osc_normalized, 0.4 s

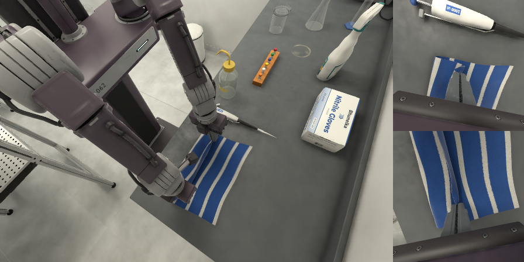R 493 -230 40, -1 3 -100, 100 2 -1, 2. L 487 -10 39, 12 2 -99, 99 2 12, 2. Camera 642 -250 661, -32 33 -89, 84 52 -11

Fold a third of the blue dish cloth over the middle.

[0.068, -0.003, -0.094, -0.033, -0.003, 0.001, 1.00, 0.062, -0.003, -0.088, -0.010, 0.001, 0.005, 1.00]
